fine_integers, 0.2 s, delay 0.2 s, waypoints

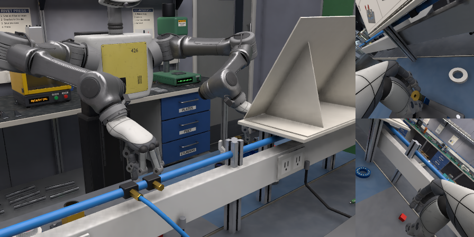R 793 -356 141, 0 0 -100, 95 32 0, 32, tips 15 26 134, 26 75 136, 7 75 136, -11 43 71. L 713 145 85, 0 1 -100, -63 -78 0, 17, tips 16 -34 134, 26 -68 135, 7 -68 135, -11 -43 68. Camera 1451 -763 501, -76 59 -27, 62 79 -2
79311,-35566,14078,-18241,-25536,-37,3231,1457,2635,13429,2591,7473,13551,703,7499,13551,-1052,4332,7096,71320,14474,8524,-29558,10519,70,1745,1581,-3395,13422,2553,-6769,13520,662,-6751,13503,-1051,-4332,6813

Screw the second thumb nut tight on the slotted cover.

79319,-35517,14120,-18302,-25545,9,3275,1483,2641,13431,2593,7477,13549,649,7592,13580,-1052,4332,7105,71314,14591,8560,-21651,22802,23,215,1742,-4887,12982,2466,-6097,13333,664,-6154,13273,-1050,-4438,6320
